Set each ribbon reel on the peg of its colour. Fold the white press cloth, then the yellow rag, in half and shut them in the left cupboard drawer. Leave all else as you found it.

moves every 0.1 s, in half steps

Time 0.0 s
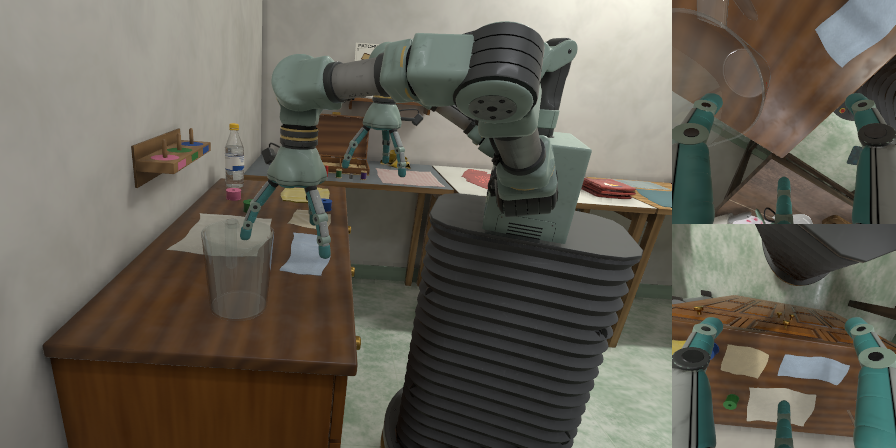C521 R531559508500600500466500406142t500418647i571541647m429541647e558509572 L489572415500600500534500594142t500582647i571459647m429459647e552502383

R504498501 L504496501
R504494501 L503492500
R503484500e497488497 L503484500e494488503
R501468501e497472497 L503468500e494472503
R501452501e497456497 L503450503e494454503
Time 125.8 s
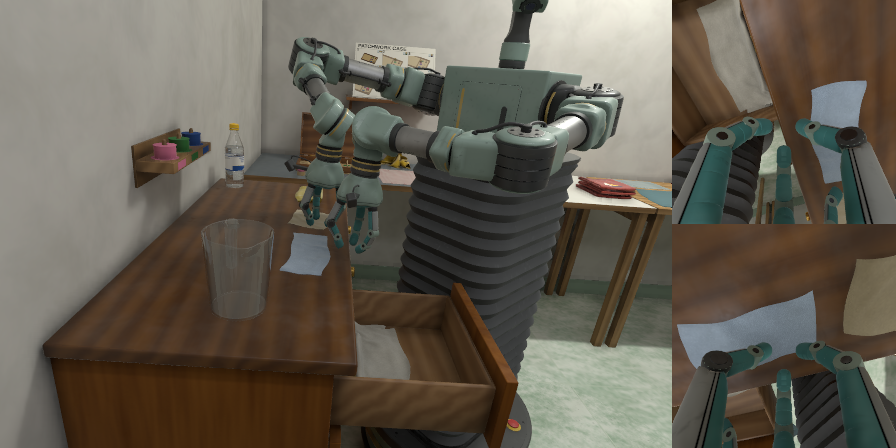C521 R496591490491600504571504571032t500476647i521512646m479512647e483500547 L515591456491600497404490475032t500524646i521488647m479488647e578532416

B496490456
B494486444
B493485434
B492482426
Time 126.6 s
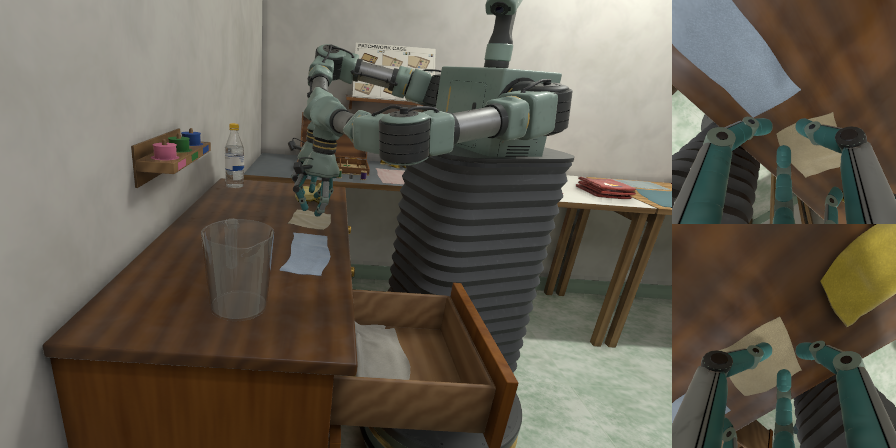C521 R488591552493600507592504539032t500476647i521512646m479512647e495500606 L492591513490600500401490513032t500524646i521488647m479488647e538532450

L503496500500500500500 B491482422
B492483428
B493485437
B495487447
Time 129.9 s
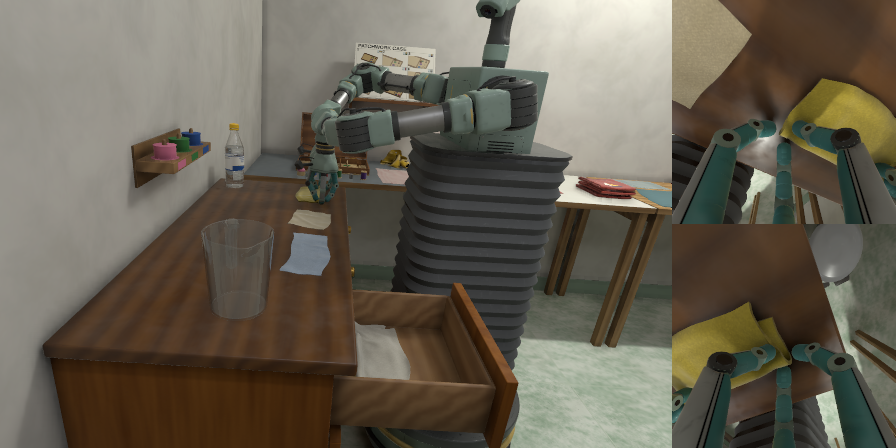C521 R493604611499600500583501556020t500481646i516509647m485509647e528510662 L495604572499600500411499545021t500519646i515491647m484491647e517539505

R499502496t500504500i495497499m505497499 L497500503t500496500i495503500m505503500
R499502493t500504500i494496499m505497499 L497500503t500495500i495503500m505503500
R499502493t500504501i495497500m505497500 L499500501i495503500m505503500
R499502493t500504500i496497500 L496500501t500496501i495503500m505503500
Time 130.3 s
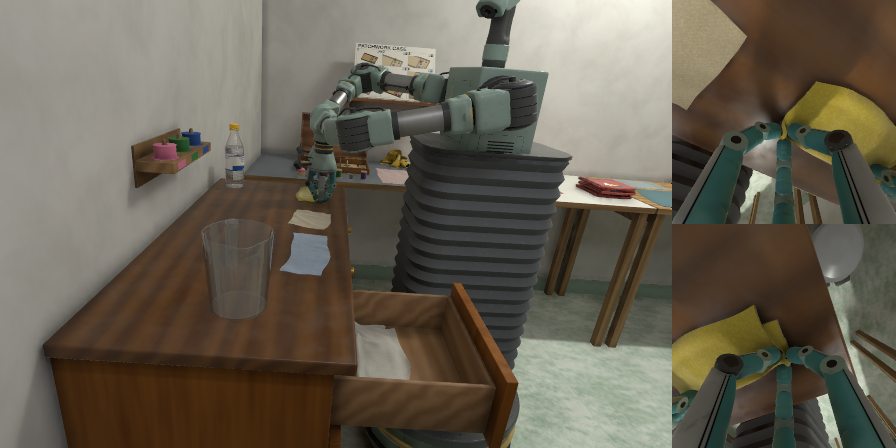C521 R492604610500600500583500556009t500487646i510506647m489507647e527510661 L494604573500600500411499545009t500513646i510494647m489493647e517539506

R500502494t500504500i495497499m505497499 L496500501t500496500i495503499m506503499
R500502494t500505500i495497499m506496499 L496502501t500495500i494503499m506504499
R499500493t500499500i495497499m506496499 L496500501t500495500i494504499m507505499
R497488494i496497499m503498498 L494486500t500500499i498502499
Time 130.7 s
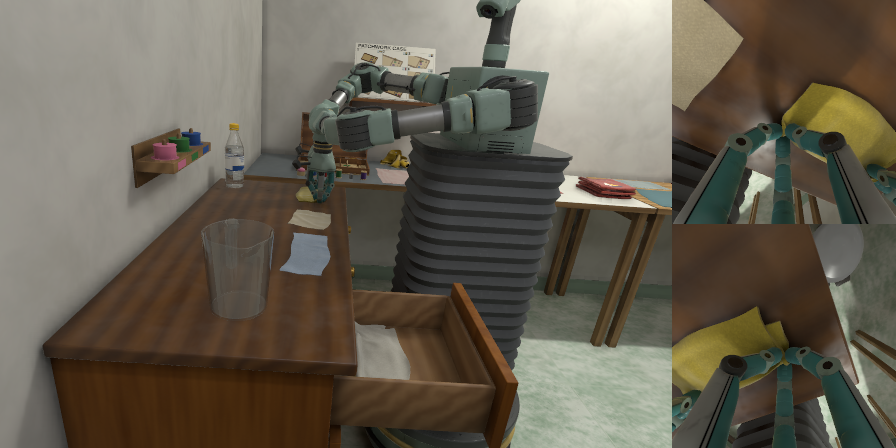C521 R491603609500600500583500555006t500488647i508505648m491506649e526510660 L493603574500600500411500545005t500510648i509494649m491493649e517539507

R494472494500500500500t500504498i493496496m507495495 L493472499t500495498i492505496m508506496
R492454497t500509497i489494493m512493493 L492456497t500491496i487508493m512508492
R493440496t500510496i488493492m513492492 L493440499t500488495i485508492m514508491
R494424497 L494424497m509506494
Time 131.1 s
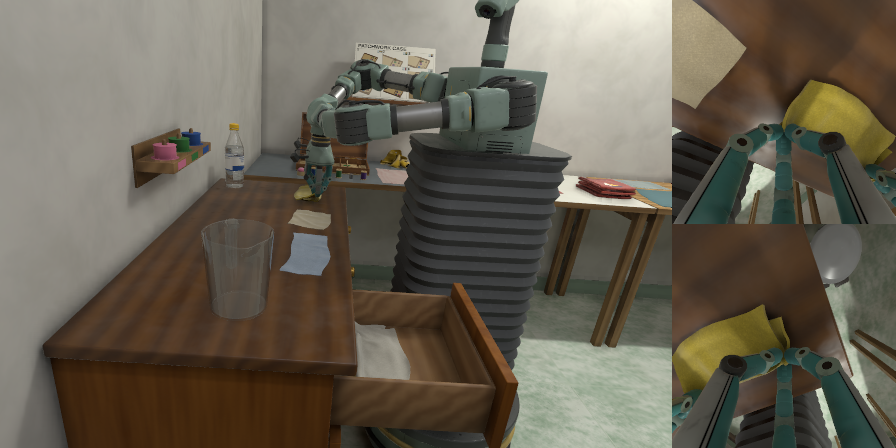C521 R489597609500600500583500555004t500489646i508505648m491506648e527507660 L492597574500600500411500545000t500510647i507495648m497498646e516535507

R496412496i488493493 L494412497e492450503
R494414497 L494414497
R497428497 L497426497
R499452499 L499452499
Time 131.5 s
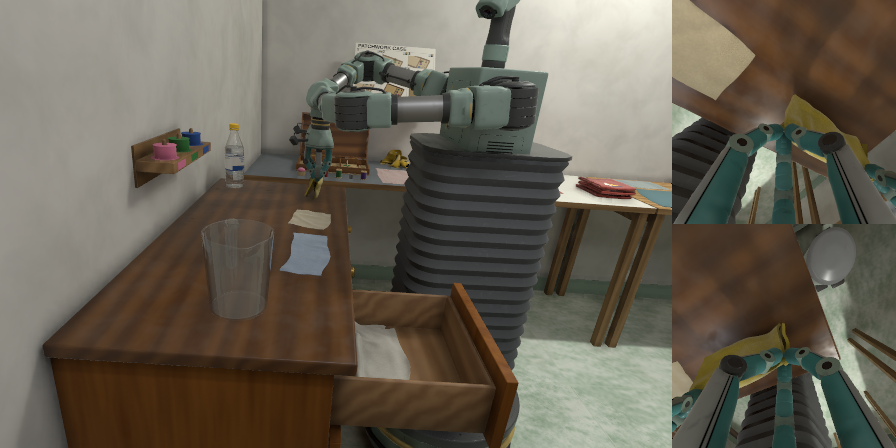C521 R488585609500600500583500555004t500489646i508505648m491506648e528500661 L491584574500600500411500545000t500510647i507495648m497498646e515527507

hold
L501490499
hold
hold
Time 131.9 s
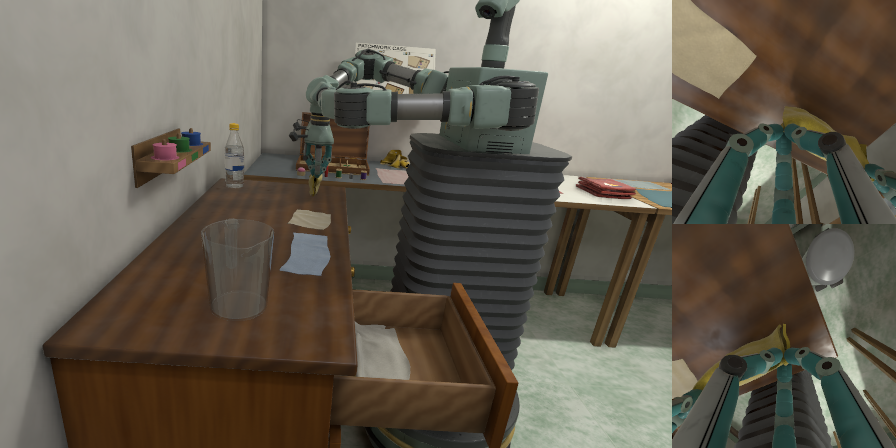C521 R488583609500600500583500555004t500489646i508505648m491506648e529498661 L490583574500600500411500545000t500510647i507495648m497498646e514525507

hold
hold
R503496494 L503498494
hold
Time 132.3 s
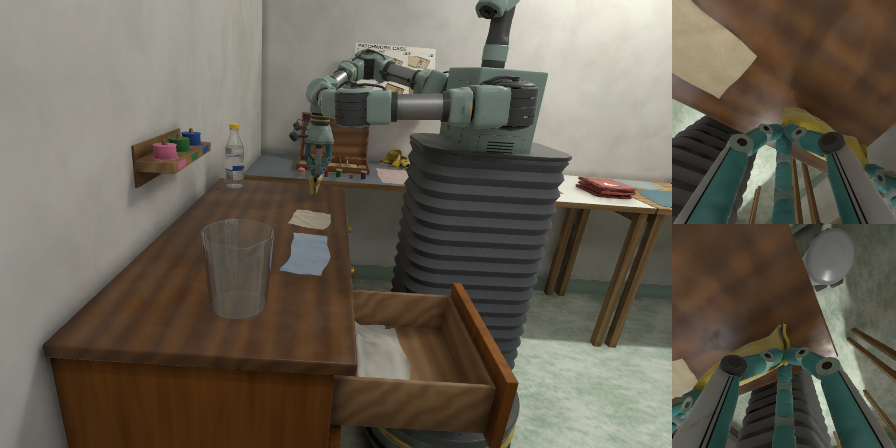C521 R488583609500600500583500555004t500489646i508505648m491506648e529498661 L490583574500600500411500545000t500510647i507495648m497498646e514525507

hold
hold
hold
hold
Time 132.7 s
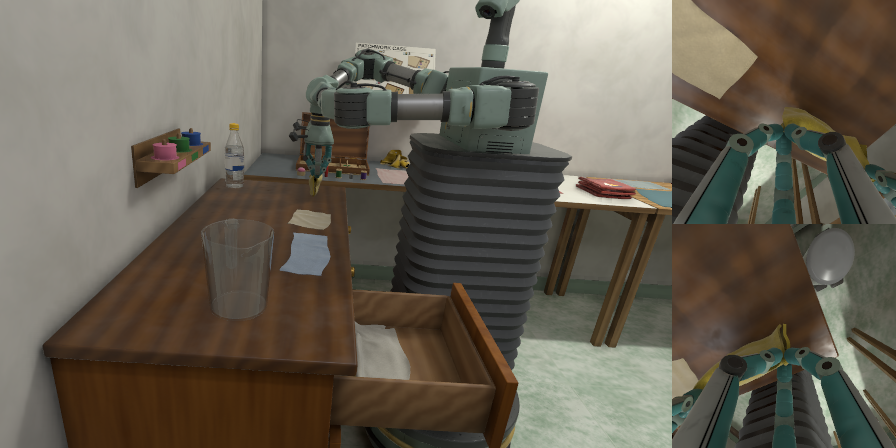C521 R488583609500600500583500555004t500489646i508505648m491506648e529498661 L490583573500600500411500545000t500510647i507495648m497498646e514525507

hold
hold
hold
hold
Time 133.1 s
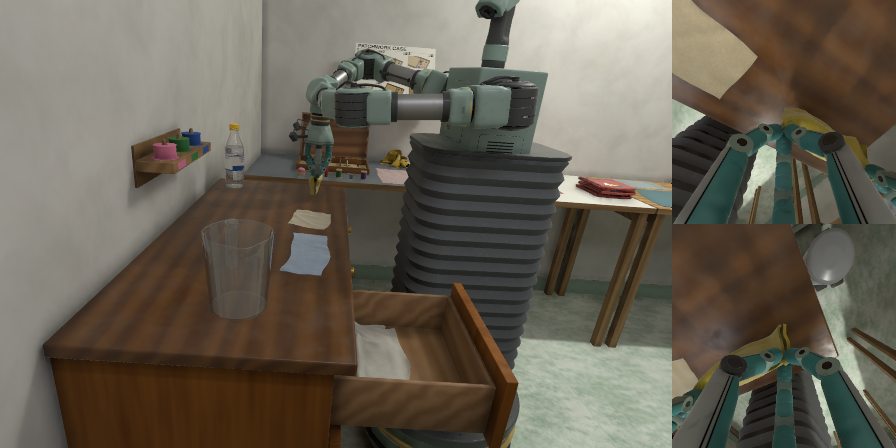C521 R488583609500600500583500555004t500489646i508505648m491506648e529498661 L490583573500600500411500545000t500510647i507495648m497498646e514525507

hold
R510494484501504501500 L506492486501502501500
R518488470501508501500 L511488472501506501500
R533478448503514503500 L517478452501512501500
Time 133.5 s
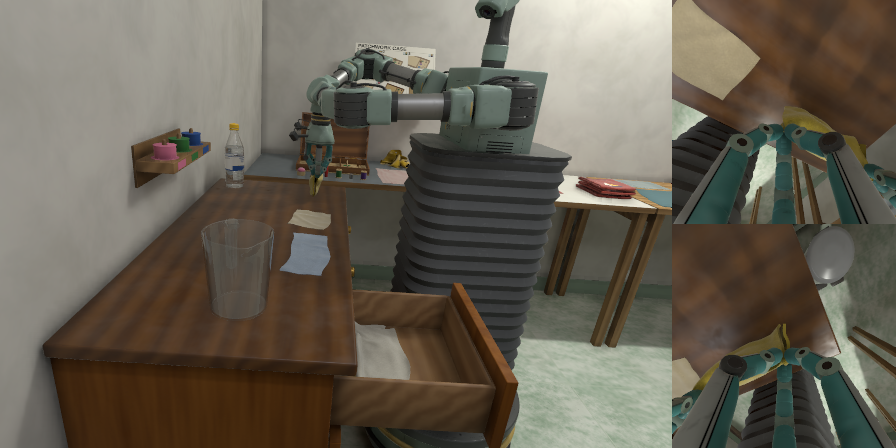C521 R489582606499600500585500553004t500489646i508505648m491506648e528498660 L491582571499600500411499546000t500510647i507495648m497498646e514525505

R541472431503518503500 L523474435503518503500
R550468419503520503500e477476455 L526470426503520503500
R548468418501520504500 L526470426501520504500
R543472429500518503500 L523472438500518503500
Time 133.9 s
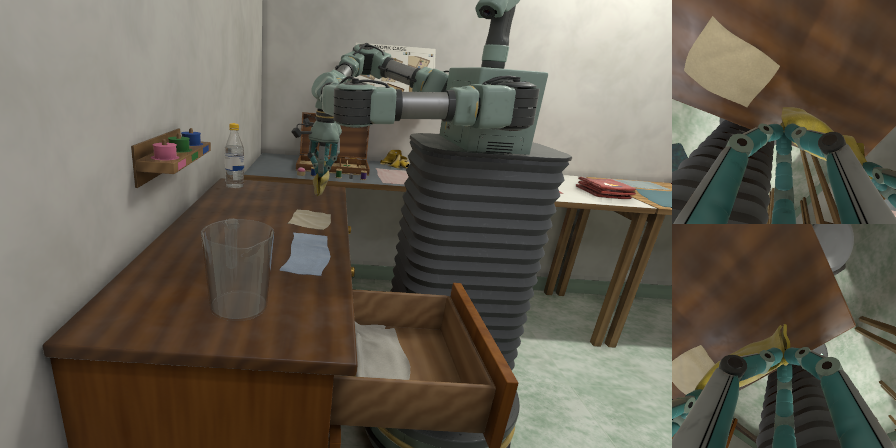C521 R496577594497600502590501544004t500489646i508505648m491506648e525494654 L494578560497600502417497555000t500510647i507495648m497498646e514522493

R534480446501514501500 L517478452500514503500
R523488469 L513486470
hold
hold
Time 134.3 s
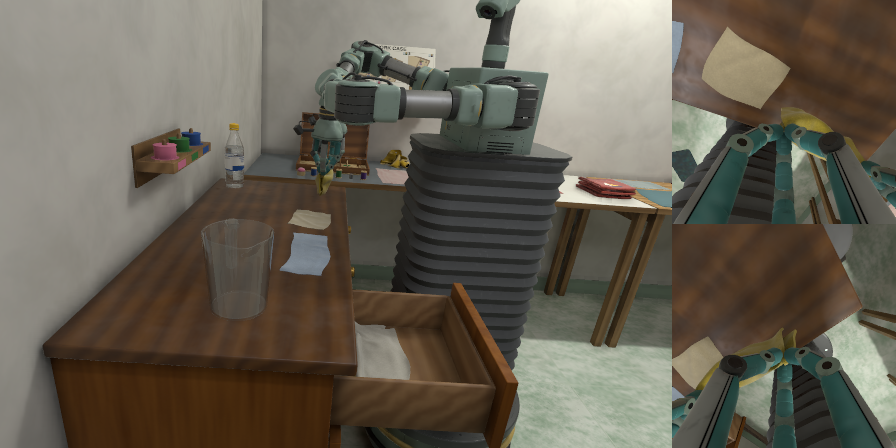C521 R500576589497600503592501540004t500489646i508504648m491506648e524492650 L496576556497600502420496559000t500510647i507495648m497498646e515520486

hold
hold
hold
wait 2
R501496499
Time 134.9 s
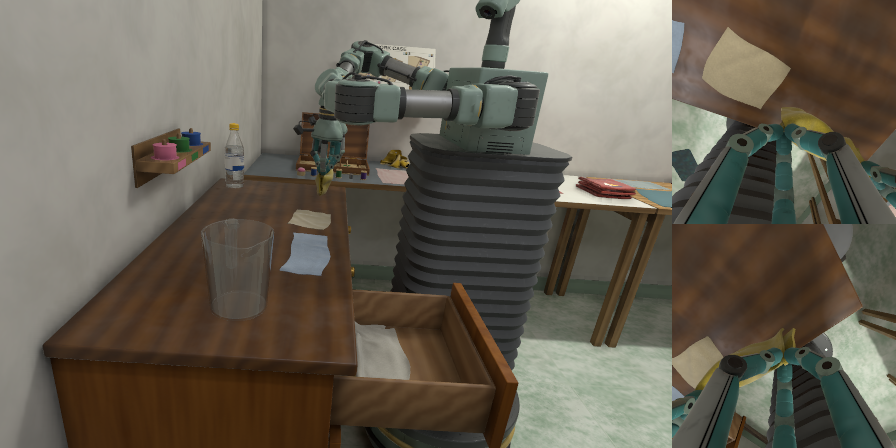C521 R500576589497600503592501540004t500489646i508504648m491506648e523492650 L496576556497600502420496559000t500510647i507495648m497498646e515520486

B500502506
B499505517
B499509531
B498513544
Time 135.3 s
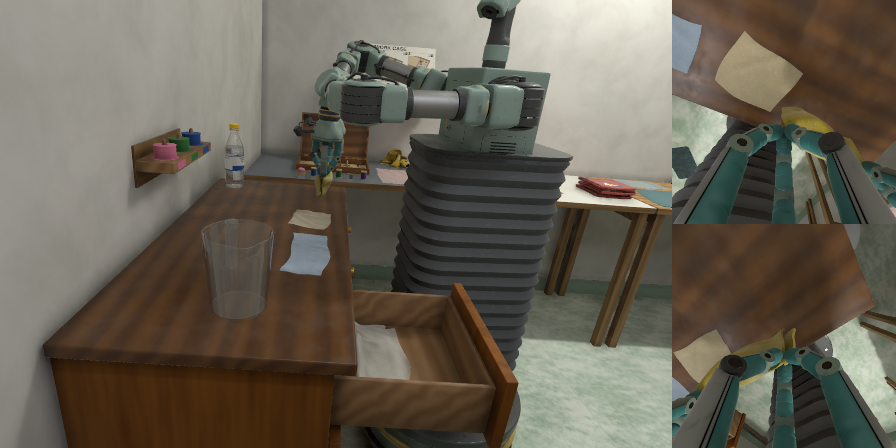C521 R498576581497600502589501545004t500489646i508505648m491506648e520492644 L497576547497600501416496555000t500510647i507495648m497498646e518520480

B498516556
B497519566
B497521574
B496523580
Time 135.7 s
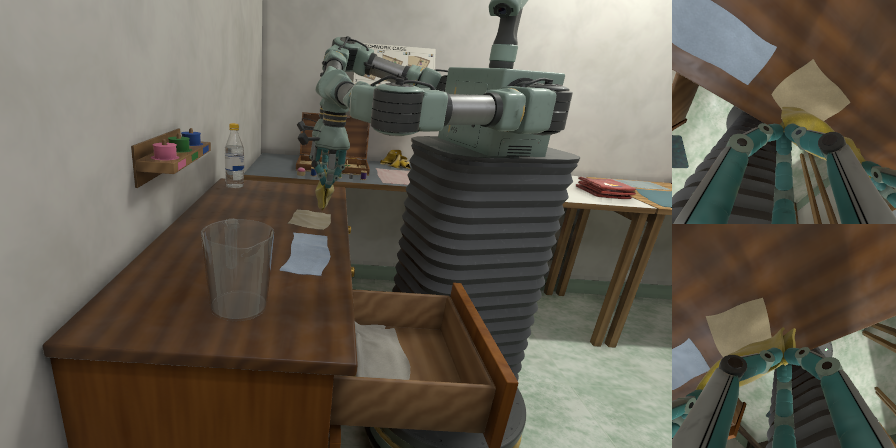C521 R497576551497600502580501561004t500489646i507505648m491506648e507492620 L501576518496600501408496538000t500510647i507495648m497498646e534520458

B496524583
B496524584
B496524582
B497523578
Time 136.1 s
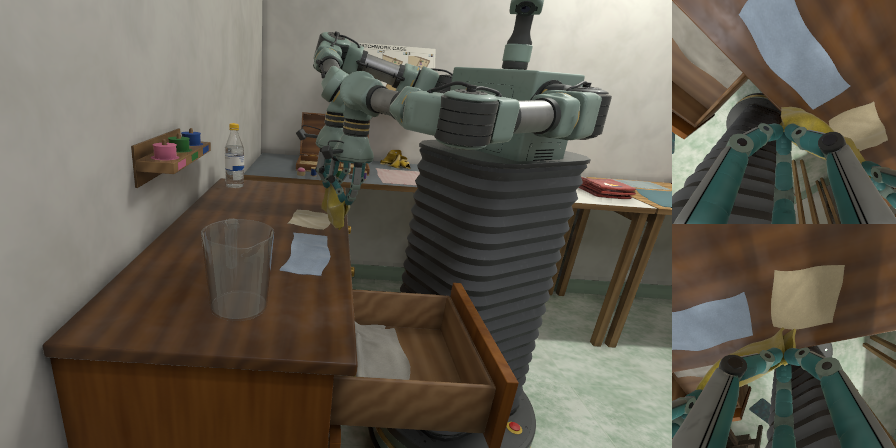C521 R503576515497600501564501577004t500489646i507505647m490505648e497492585 L515576484496600500401496516000t500510647i507495648m497498646e560520433

R504498501499500501500 B497521571
B497518562
B498514551
B499511538
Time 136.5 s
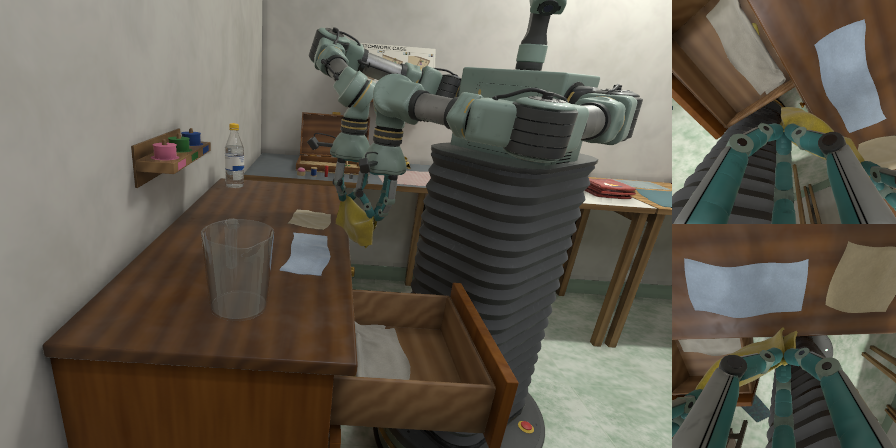C521 R513576491496600500550502586004t500489646i507505647m490505648e495492557 L530576462496600500400496500000t500510647i508495648m497498646e583520418

R499498504 B499507525
hold
hold
hold
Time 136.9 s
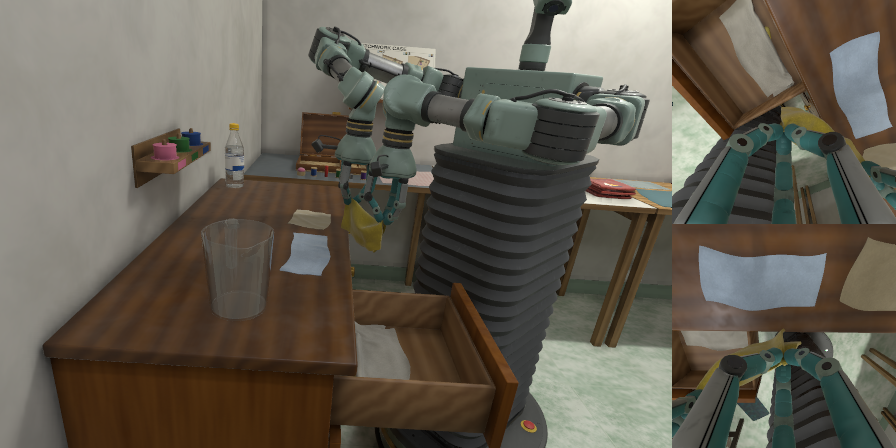C521 R515576487496600500548502588004t500489646i507505647m490505648e496492550 L532576458496600500400496497000t500510647i507495648m497498646e590520415

hold
hold
hold
hold
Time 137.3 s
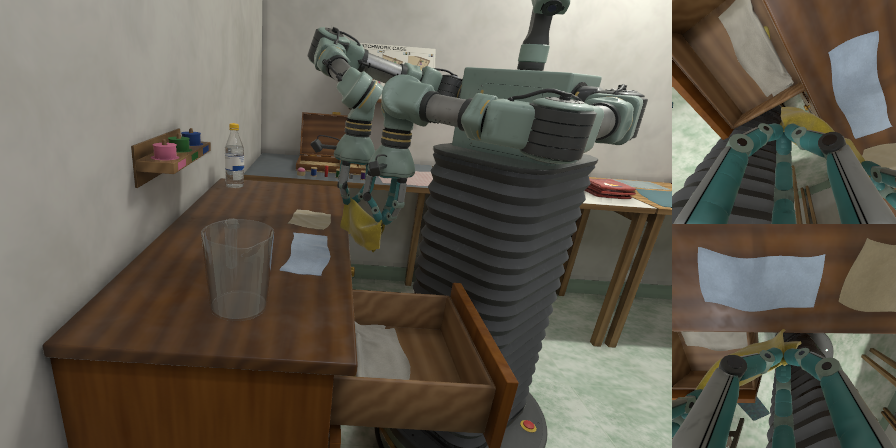C521 R514576487496600500548502588004t500489646i507505647m490505648e495492550 L532576459496600500400496497000t500510647i507495648m497498646e590520415

hold
hold
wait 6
R514502483499506501500 L507502482499506501500
R527506465500512503500 L513506459500512503500
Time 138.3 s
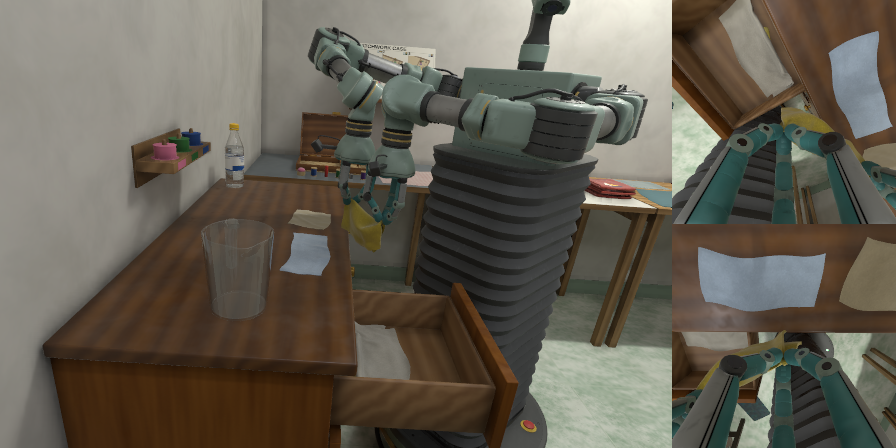C521 R514576487496600500548502588004t500489646i507505647m490505648e495492550 L532576458496600500400496497000t500510647i507495648m497498646e590520415

R544514436499522504500 L518514425499522504500
R557518415500530506500 L526518401500530506500
R567522400499534507500 L528522384499536507500
R572524394497536508500 L530524377499538507500
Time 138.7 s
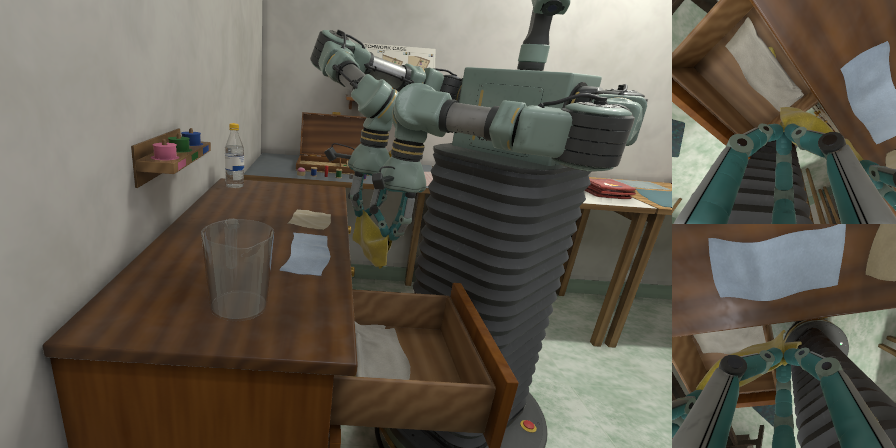C521 R523579473493600500562504579004t500489646i507505647m490505648e499495535 L535579442493600500401493514000t500510647i507495648m497498646e599521408

R574524393496538507500 L530524377496538507500
R572524394496538507500 L530524377496538507500
R572524394494538508500 L528524378496538507500
R569528397494536508500 L527526380496536507500
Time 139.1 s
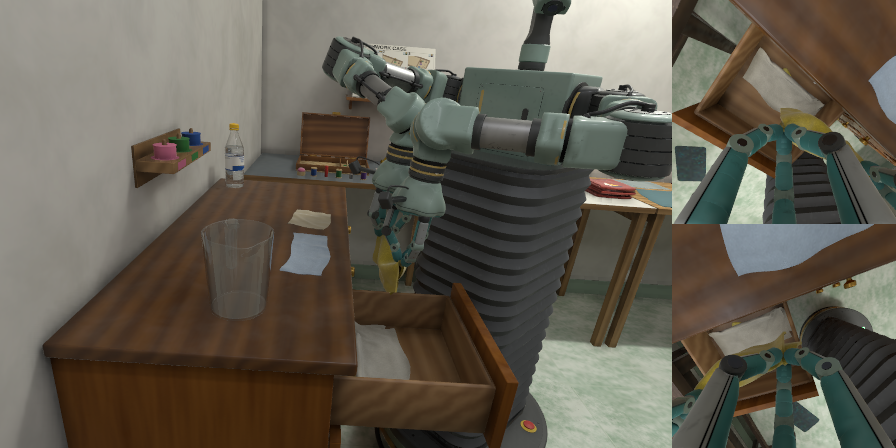C521 R533583458489599500575508566004t500489646i507505647m491505648e507500515 L539583425490599500406490533000t500510647i507495648m497499646e611521400

R560542410494534508500 L523540393494532508500
R544560425494528508500 L514558412496526510500
R521580453496518510500 L503580446496518513500
R501596479497508511500 L492596475499510513500
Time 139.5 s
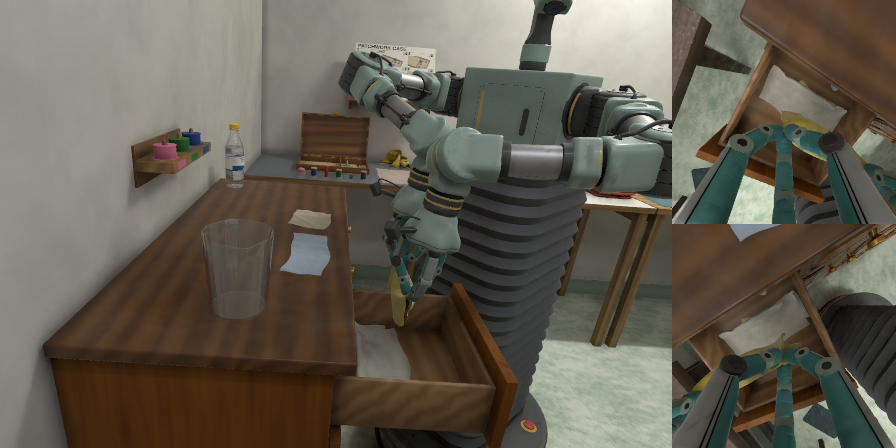C521 R541594443484599501585514552004t500489647i507504647m491506648e517507501 L542594408484599500414486548000t500510647i507495648m497499646e620526397

R487606496499502513500 L484606496499504513500
R483610503499500513500 L482608501499500513500
R482608504499500513500 L482608504499500513500
R483606503499500513500 L483606503499500513500
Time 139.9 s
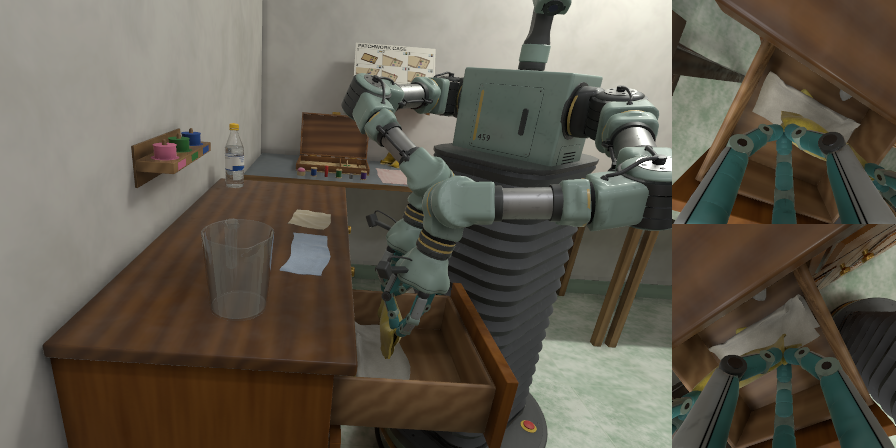C521 R538611443477597501584519551004t500489647i507504647m491506648e520519497 L538611408477597500415480549000t500510647i507495648m497499646e620538398

R486592503497498511500 L486592503500500511500
R489574503499500510500 L490572501499498510500e499562521
R493544504 L494544503
hold
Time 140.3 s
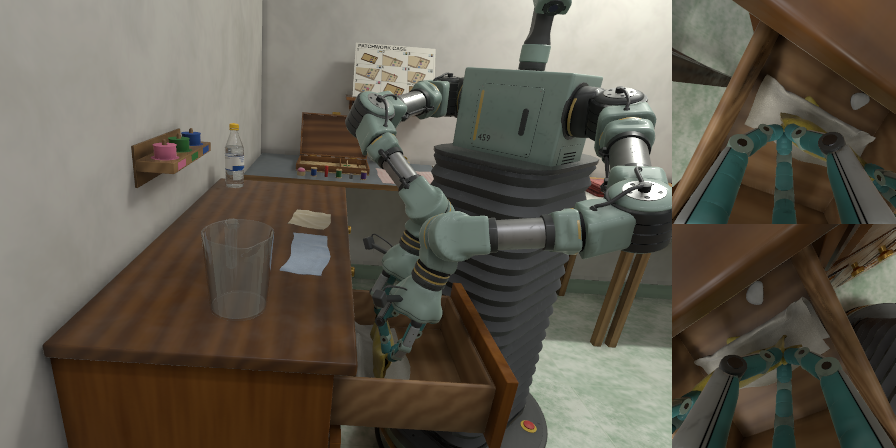C521 R536623443473596500583524551004t500489647i507504647m491506648e523528495 L537623408473596500416476548000t500510647i507495648m497499646e621548401

hold
R500498503
hold
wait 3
R499496504 L499496504
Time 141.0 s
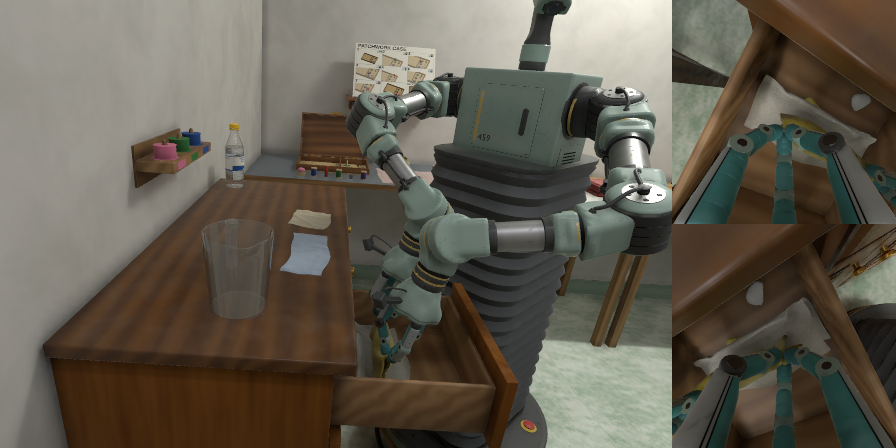C521 R536624443472596500583524551004t500489647i507504647m491506648e523529495 L537624408472596499416476548000t500510647i507495648m497499646e621549402

L497496506
hold
R499498504
hold
hold
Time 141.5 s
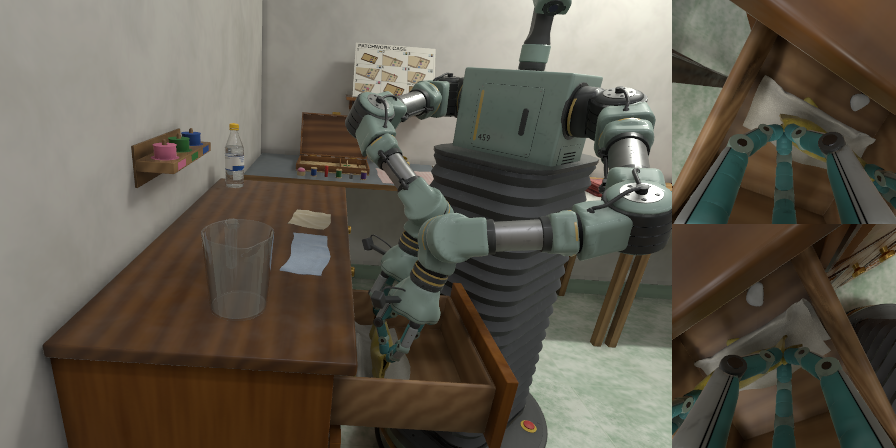C521 R536623443472596500583524551004t500489647i507504647m491506648e523529495 L536623408472596499416476548000t500510647i507495648m497499646e620549402

R513508504499500496500 L514506503500500497500
R527518504500500492500 L525516503500500492500
R544526504500500483500 L544526504500500483500
R554530503500500477500 L552530504500500477500
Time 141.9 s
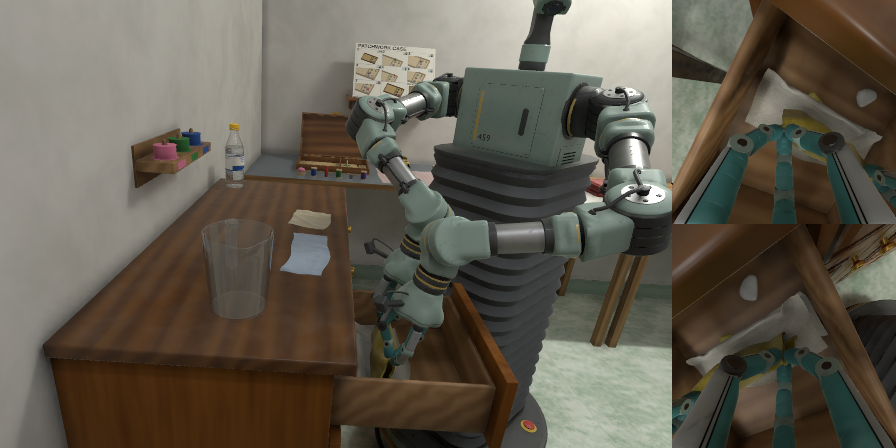C521 R539626443476597500583521551004t500489647i507504647m491506648e523531496 L539626408476597499415479549000t500510647i507495648m497499646e621549402

R555534501499500476500 L558534504500500475500
R555540504500500475500 L557538503500500475500
R554542503499500476500 L554542503501500476500
R551544503500500477500 L551546503500500477500
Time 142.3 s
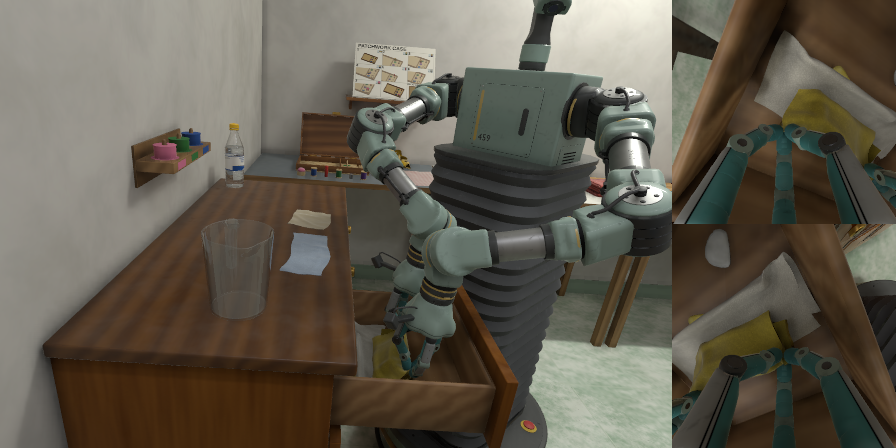C521 R548632443489599500586509551004t500489647i507504647m491506648e524539497 L549632408489599500413491548000t500510647i507495648m497499646e621549402

R545544503500500480500 L545544503500500480500
R538538504500500483500 L538538504500500483500
R524526504 L525524503
hold
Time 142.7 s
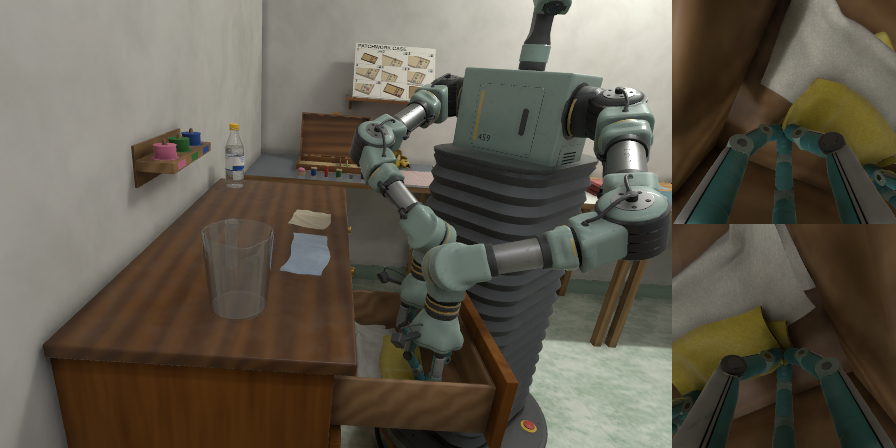C521 R554639443499600501586501551004t500489646i507504647m491506648e526546498 L555638408498600500413499548000t500510647i507494648m497499646e620552403

R503502503499500499500
hold
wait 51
R503496503t500508496i490494493m512493493 Lt500491495i488508492m507504495
Rt500501498i498498496m504497496 L503496503t500499497i497503495m499499498
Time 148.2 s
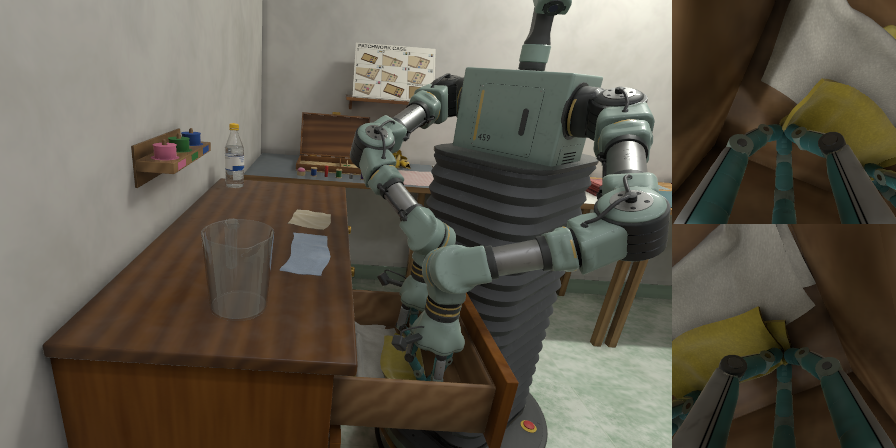C521 R555640443500600500586500551004t500489646i507505647m491506648e526546498 L556640408500600500413500548000t500510647i507494648m497499646e620552403

R503494503t500491500i508504499m494503499 L504494501t500509499i508497498m488493500
R503492503t500487501i513507500m489506499 L504490501t500514500i513494499m483490501
R503478503t500487501i513508501m488507500 L503476503t500514501i514493500m485491502
R500464503t500494500i508505500m492504500 L500462503t500507500i508496500
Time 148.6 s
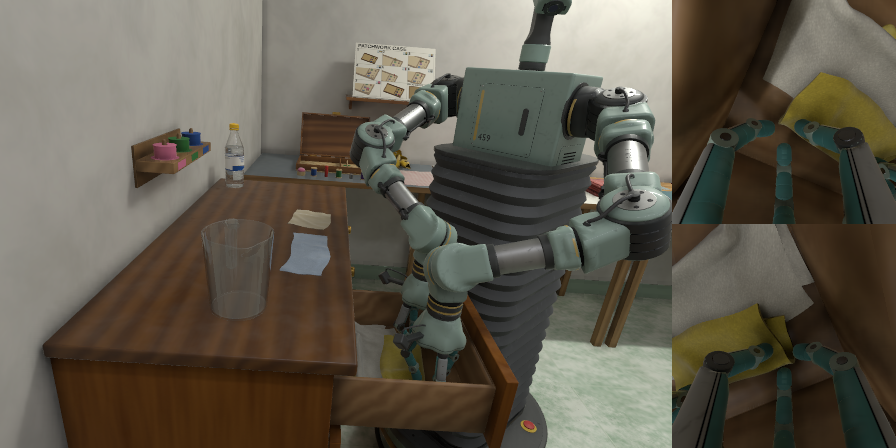C521 R556638443500600500586500551030t500476647i519511647m481511646e526546498 L556638408500600500413500548029t500524647i519489646m482490646e621551403

R497452503i503502500 L499452504
R497450503m499500500 L497452503i501500500
R500462503 L499464504
hold
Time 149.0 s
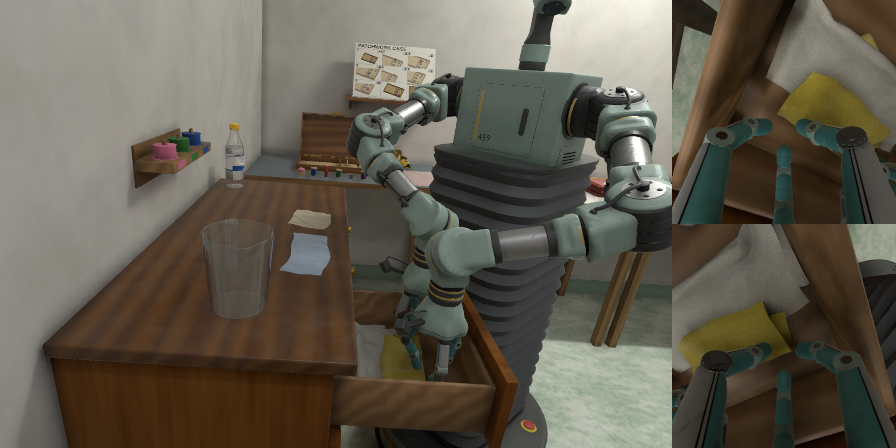C521 R555631443500600500586500551033t500476646i521512647m479512646e524541498 L556631408500600500413500548032t500524646i521488646m480488647e622547401

hold
R500496503
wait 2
R486508494t500508500i493496500m507496500
R473520484t500512500i490494500m510494500
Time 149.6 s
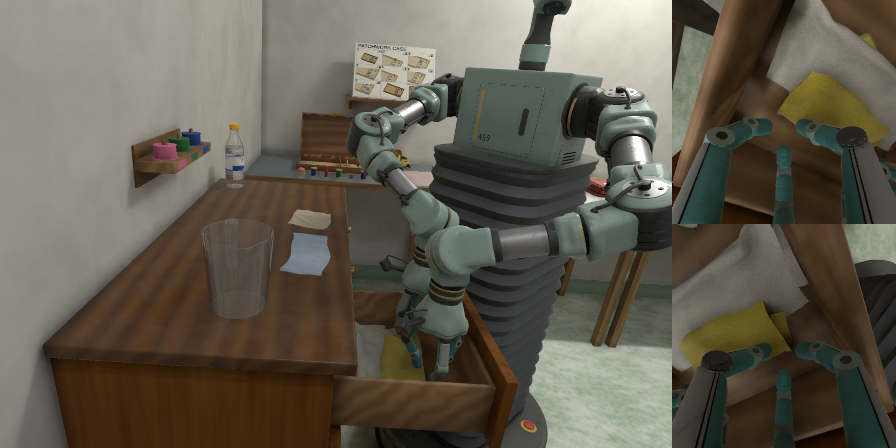C521 R555631443500600500586500551032t500476646i521512647m479512646e523540498 L556631408500600500413500548032t500524646i521488646m480488647e622547401

R463532477t500511500i490494500m510494500 L500496503
R463538477t500503499i495497498m504498498
R476540484t500502500i497498500m503499500
R490538496t500502499i497498498m503498498
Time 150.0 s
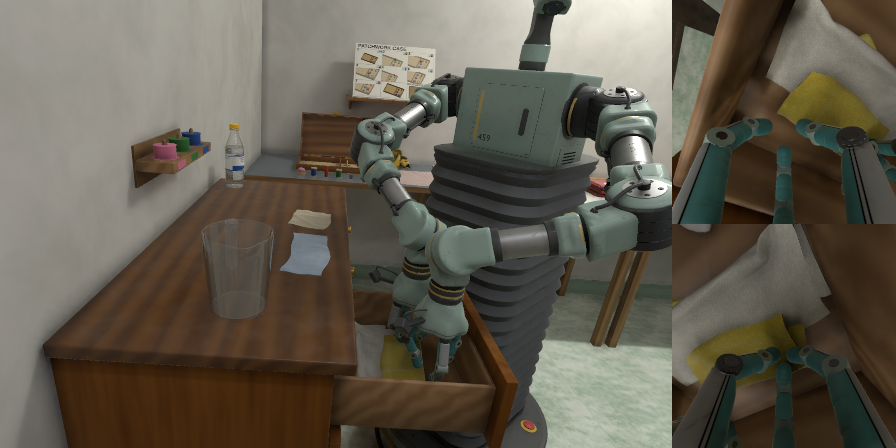C521 R549637439500600500586500551010t500487646i511506646m489507646e526545497 L556631408500600500413500548032t500524646i521488646m480488647e622547401

R507526504t500506498i493496497m507496497
R518512510t500501500i499500500m501500500
R527502510t500502499i497498499m502499499
R528498511t500505498i494496497m506497497
